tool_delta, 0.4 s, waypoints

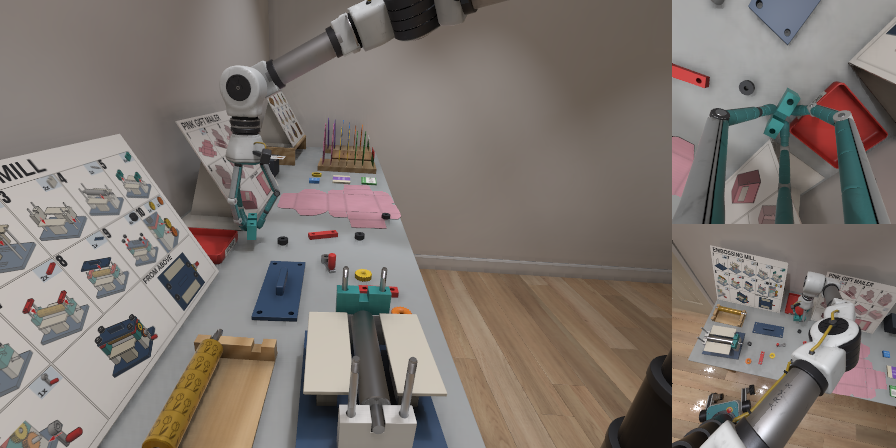R -182 308 726, -1 100 0, -98 -1 -18, 21, tips 0 -19 200, 13 9 199, -13 9 199. Base. Camera 364, 2 38 92, 100 -5 0

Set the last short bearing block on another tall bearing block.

R574478460501500425484t500510497i493494497m506495497 B500500500
